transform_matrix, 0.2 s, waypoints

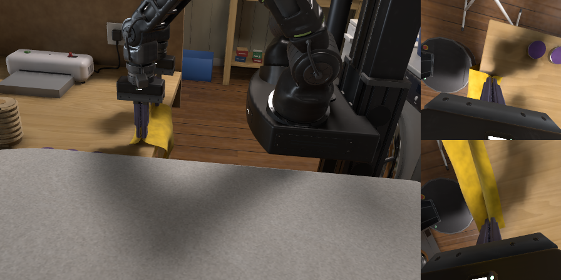R 459 -34 31, 0 0 -100, 100 0 0, 2. L 459 175 31, 0 0 -100, 100 0 0, 2. Camera 274 1064 509, 0 -88 -48, -100 -5 7
right matrix: 0.004 1.000 0.002 0.459 1.000 -0.004 -0.001 -0.034 -0.001 0.002 -1.000 0.031; gripper: 0.002
left matrix: -0.001 1.000 -0.005 0.459 1.000 0.001 0.001 0.175 0.001 -0.005 -1.000 0.031; gripper: 0.002

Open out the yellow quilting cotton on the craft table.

right matrix: 0.005 1.000 0.001 0.457 1.000 -0.005 -0.001 -0.034 -0.001 0.001 -1.000 0.014; gripper: 0.000
left matrix: -0.002 1.000 -0.005 0.457 1.000 0.002 0.001 0.174 0.001 -0.005 -1.000 0.014; gripper: 0.006
